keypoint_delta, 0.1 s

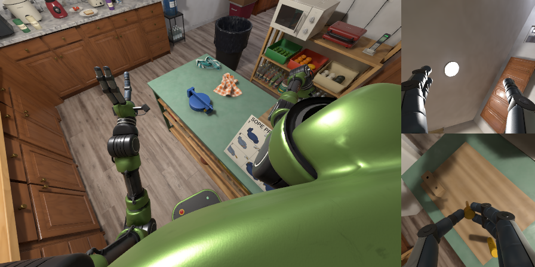R 626 658 541, 11 89 -44, -99 9 -6, 10, tips 0 -14 144, 12 13 147, -12 13 146. L -273 283 382, -6 -76 64, -8 65 76, 126, tips 0 75 145, 12 -74 147, -12 -74 147. Base. Camera 818, 0 87 50, 100 0 0

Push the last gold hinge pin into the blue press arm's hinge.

R420504544511484481531484479t500518492i500481491m500486494 L500500500500500500500500500i500500500m500500500 B500500500
